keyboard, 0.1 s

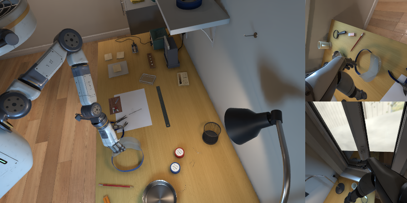R -332 192 -39, 73 63 27, 27 10 -96, 96, tips 15 -12 123, 21 106 124, 4 106 125, -13 107 122, -28 104 102. L -250 775 403, 38 84 40, 3 -44 90, 86, tips 15 4 124, 21 -97 126, 4 -98 125, -12 -98 122, -28 -98 105. Camera 934, -9 78 61, 99 12 0

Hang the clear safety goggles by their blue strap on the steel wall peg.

L> a1 f13 w4 k1 x6 thumb 0 -3 0 index 0 4 0 little 0 -2 -2
